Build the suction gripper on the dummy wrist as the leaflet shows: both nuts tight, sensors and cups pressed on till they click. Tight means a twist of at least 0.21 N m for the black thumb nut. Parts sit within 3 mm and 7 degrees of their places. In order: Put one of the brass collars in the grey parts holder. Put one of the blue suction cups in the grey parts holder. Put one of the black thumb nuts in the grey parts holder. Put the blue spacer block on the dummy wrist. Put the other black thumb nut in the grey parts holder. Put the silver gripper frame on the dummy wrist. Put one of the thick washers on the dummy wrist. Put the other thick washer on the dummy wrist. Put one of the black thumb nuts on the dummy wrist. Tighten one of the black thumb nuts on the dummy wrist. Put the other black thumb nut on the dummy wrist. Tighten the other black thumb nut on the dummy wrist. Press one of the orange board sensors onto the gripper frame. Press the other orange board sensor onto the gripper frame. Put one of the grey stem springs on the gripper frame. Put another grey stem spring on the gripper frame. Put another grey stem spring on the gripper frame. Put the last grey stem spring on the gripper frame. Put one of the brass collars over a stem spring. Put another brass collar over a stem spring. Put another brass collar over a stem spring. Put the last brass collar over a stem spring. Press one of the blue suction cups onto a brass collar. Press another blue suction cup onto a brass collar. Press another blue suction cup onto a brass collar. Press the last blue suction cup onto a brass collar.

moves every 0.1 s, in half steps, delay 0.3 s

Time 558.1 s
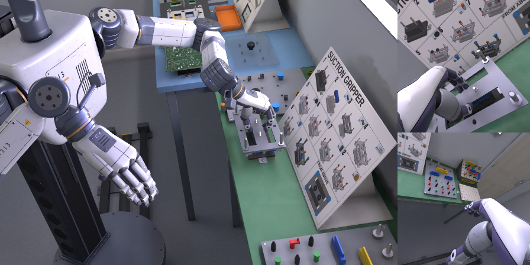C540 R449657401500600500589500454096t515488623i521606624m504606625r487607622l472604602e367648371 L523717506500600502400500490028t515474624i524431625m507431625r490457556l478458551e488680586

L500504500500500500500t500505500i500495500m500495500
Lt500508500i500493500m500493500r500502503l500501504
Lt500506500i500497500m500493500r500503504l500501503
Lt500503500m500493500r500502506l501502506
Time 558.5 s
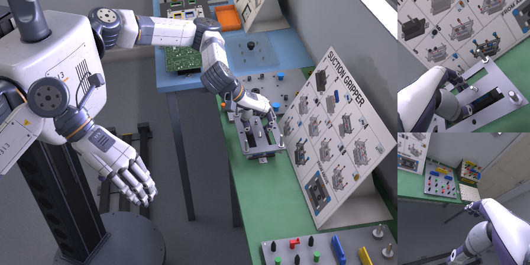C540 R449657401500600500589500454096t515488623i521606624m504606625r487607622l472604602e367648371 L523718506501600502400501490032t515476624i524429625m507429625r490457556l478458551e488679586

L500502500t500503501m500492501l500500503
Ll500500503
Lm499492502r500500502l500500502
Lt499504501r500500502
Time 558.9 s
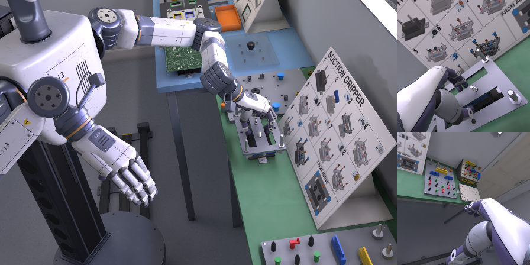C540 R449657401500600500589500454096t515488623i521606624m504606625r487607622l472604602e367648371 L523718506501600502401501490040t515480624i524424625m507426624r490460560l478460554e488679586

Lt499505500r500500502
Lt500506500m500492502r500500502l500500501
L502490501
L502464501t500507501
L502434504
L498408511500502500500t500501500m500503500l501501501
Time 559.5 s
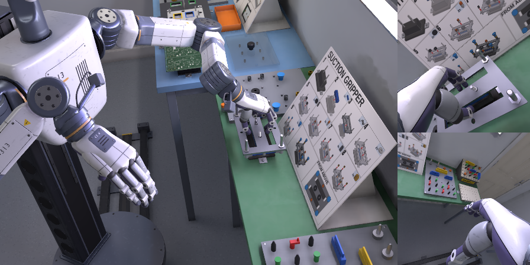C540 R449657401500600500589500454096t515488623i521606624m504606625r487607622l472604602e367648371 L523718506501600502400501490041t515480624i524424625m506424625r490460565l478460559e488679586

L490410532500506500500t500496499i500501500m500506499
L482432565500512500500t500495499m500506499
L477472593499516502500t500499500i500499500e453460608
L474508606499518502500t501493500i500503500m500504499r500500499l500500499e430462627
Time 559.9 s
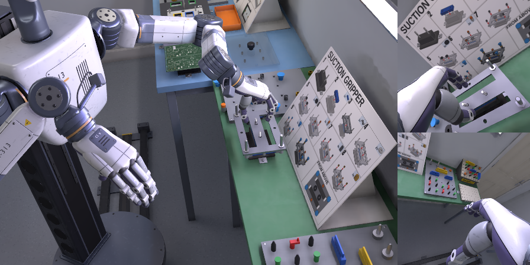C540 R449657401500600500589500454096t515488623i521606624m504606625r487607622l472604602e367648371 L522704508501600501400501491049t515485625i524424625m506419626r490460566l479461559e490676586

L473530607499518502500t500497500m500504500r499500500l500499500e414454630
L473540607501518503500t501491499i499505500m500505499r500500499l500500499
L474538606499518502500t500499500i500502500m500503500r500500501l500500501
L472540605499518502500t500494499i500503499m500503499r500500499l500500499
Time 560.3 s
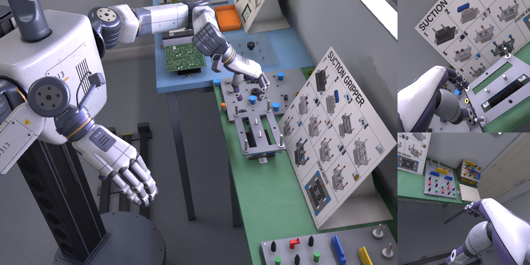C540 R449657401500600500589500454096t515488623i521606624m504606625r487607622l472604602e366648371 L518700526501600501400501502039t515480624i524426625m506425625r490460565l479461559e482668604

L471540606500518500500t499502500i501500500m500500501r500500501l500500501
L472540605500518500500i500499500
L475538604499516502500
L476536600497516501500
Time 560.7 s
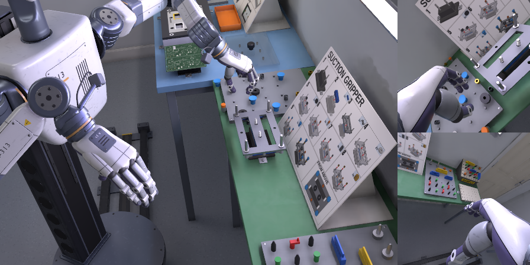C540 R449657401500600500589500454096t515488623i521606624m504606625r487607622l472604602e367648371 L513708547500600501401500514030t515475624i524430625m506429625r490460565l479461559e461654627

L479536587497514501500
L484534562500512500500
L491528538
hold
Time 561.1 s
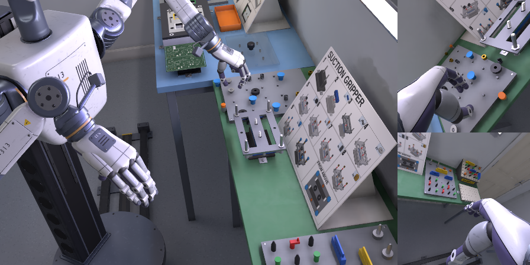C540 R449657401500600500589500454096t515488623i521606624m504606625r487607622l472604602e366648371 L508716567500600500403500526034t515477624i524429625m506428626r490460566l478461560e441635635

hold
hold
hold
L500500500
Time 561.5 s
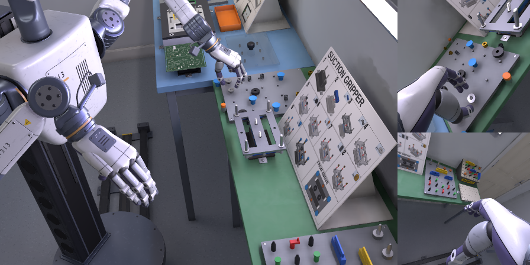C540 R449657401500600500589500454096t515488623i521606624m504606625r487607622l472604602e367648371 L506720574500600500404500529034t515477624i524428625m506428626r490460566l478461560e436630636

L500510500
L503524499497502501500
L503532499
L502532501
L500522500
hold
